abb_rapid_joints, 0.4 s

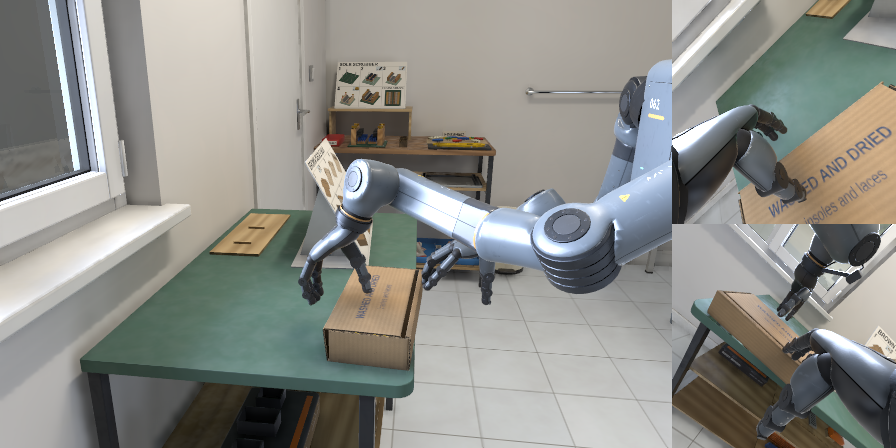R joints -3 28 -53 126 -32 -71 58, 439 -60 65, 28 -1 -96, 96 6 28, 96, tips 17 -13 122, 29 106 123, 6 107 124, -18 107 121. L joints 53 18 -49 73 36 -77 45, 657 1 83, -23 1 -97, -96 15 23, 81, tips 16 2 124, 28 -96 125, 6 -96 125, -17 -96 121. Torso joints 629. Base. Camera 546 909 489, 13 -95 -29, -99 -13 -1
T_ROB_R: MoveAbsJ [-3.5,27.8,-53.3,125.8,-31.5,-71.4,58.4], vmax, fine, tool0;
T_ROB_R: g_MoveTo 96.0;
T_ROB_R: Set_thumb [17.3,-13.4,121.7];
T_ROB_R: Set_index [29.1,106.1,123.4];
T_ROB_R: Set_middle [5.6,106.7,124.5];
T_ROB_R: Set_ring [-18.0,106.8,120.9];
T_ROB_L: MoveAbsJ [53.4,18.1,-49.4,73.3,36.2,-77.4,45.1], vmax, fine, tool0;
T_ROB_L: g_MoveTo 81.4;
T_ROB_L: Set_thumb [16.4,1.9,123.6];
T_ROB_L: Set_index [28.1,-96.1,124.7];
T_ROB_L: Set_middle [5.6,-95.9,124.8];
T_ROB_L: Set_ring [-17.0,-96.1,120.8];
Set_torso [629.3];
Set_base [0.0,0.0,0.0];

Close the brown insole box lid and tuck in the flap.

T_ROB_R: MoveAbsJ [0.3,21.0,-58.1,116.9,-35.1,-72.3,62.0], vmax, fine, tool0;
T_ROB_R: Set_thumb [17.3,-13.3,121.7];
T_ROB_R: Set_index [29.3,106.7,123.3];
T_ROB_R: Set_middle [5.6,106.2,124.7];
T_ROB_R: Set_ring [-18.0,107.1,120.4];
T_ROB_L: MoveAbsJ [56.6,13.3,-50.6,64.6,38.4,-76.3,43.8], vmax, fine, tool0;
T_ROB_L: g_MoveTo 82.1;
T_ROB_L: Set_thumb [16.4,2.4,123.5];
T_ROB_L: Set_index [28.5,-96.7,124.8];
T_ROB_L: Set_middle [5.6,-96.1,124.8];
T_ROB_L: Set_ring [-17.2,-96.6,120.8];
